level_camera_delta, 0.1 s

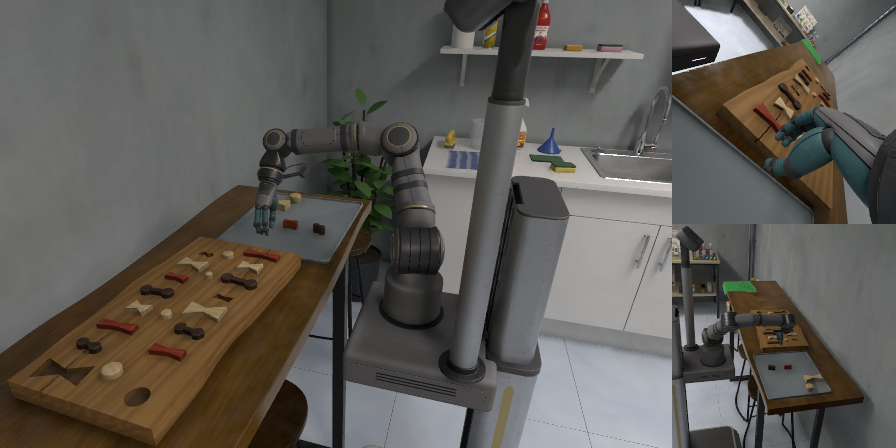R -170 496 1011, -1 100 -1, -32 -1 -95, 27, tips 13 19 104, 20 59 105, 6 59 105. Base. Camera 580, 0 43 90, 100 -1 0

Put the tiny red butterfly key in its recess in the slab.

R520499574501499499499t500499500i500501500m500500500 B500500500
